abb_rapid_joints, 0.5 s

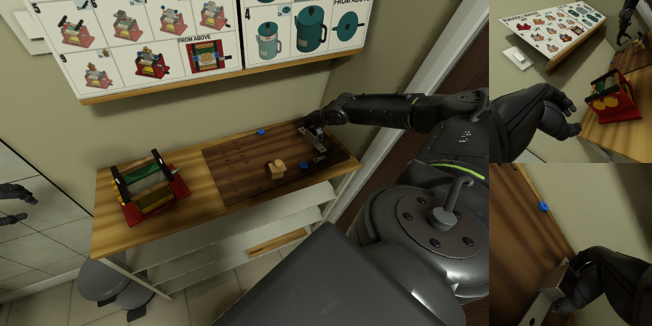R joints 84 91 -114 83 66 -25 17, 432 -630 66, -4 -24 -97, 99 -16 0, 66, tips 12 0 105, 18 78 105, 4 79 106, -11 79 103, -23 80 90. L joints 76 62 -86 95 133 -30 -59, 568 183 199, 23 -39 -89, -45 77 -45, 20, tips 12 -23 104, 18 -56 105, 3 -55 105, -10 -56 102, -23 -58 92. Torso joints 737. Base. Head -38 50. Camera 114 -49 603, 51 -40 -76, -62 -79 0
T_ROB_R: MoveAbsJ [84.4,90.6,-114.1,83.1,66.4,-25.3,17.2], vmax, fine, tool0;
T_ROB_R: g_MoveTo 66.2;
T_ROB_R: Set_thumb [12.2,-0.3,104.6];
T_ROB_R: Set_index [17.9,78.4,105.4];
T_ROB_R: Set_middle [3.6,78.6,105.6];
T_ROB_R: Set_ring [-11.0,79.1,102.5];
T_ROB_R: Set_little [-23.4,80.3,89.7];
T_ROB_L: MoveAbsJ [75.9,61.9,-86.0,95.0,133.2,-30.5,-58.7], vmax, fine, tool0;
T_ROB_L: g_MoveTo 19.8;
T_ROB_L: Set_thumb [12.2,-23.0,104.1];
T_ROB_L: Set_index [17.7,-55.5,105.4];
T_ROB_L: Set_middle [3.4,-55.2,104.8];
T_ROB_L: Set_ring [-10.5,-56.4,102.2];
T_ROB_L: Set_little [-23.0,-57.8,91.9];
Set_torso [737.0];
Set_base [0.0,0.0,0.0];
Set_head [-38.0,49.7];

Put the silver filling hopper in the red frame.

T_ROB_R: MoveAbsJ [83.2,89.6,-114.9,82.0,65.6,-23.5,18.9], vmax, fine, tool0;
T_ROB_R: g_MoveTo 66.4;
T_ROB_R: Set_thumb [12.3,-0.5,104.6];
T_ROB_R: Set_index [17.9,78.1,105.3];
T_ROB_R: Set_middle [3.7,78.2,105.6];
T_ROB_R: Set_ring [-10.9,78.7,102.4];
T_ROB_R: Set_little [-23.2,80.4,90.0];
T_ROB_L: g_MoveTo 20.1;
T_ROB_L: Set_thumb [12.3,-22.7,104.2];
T_ROB_L: Set_index [17.7,-55.7,105.4];
T_ROB_L: Set_middle [3.4,-55.4,104.9];
T_ROB_L: Set_ring [-10.5,-57.1,102.3];
T_ROB_L: Set_little [-23.0,-58.5,91.6];
Set_base [-0.1,0.1,0.0];
Set_head [-37.9,49.7];
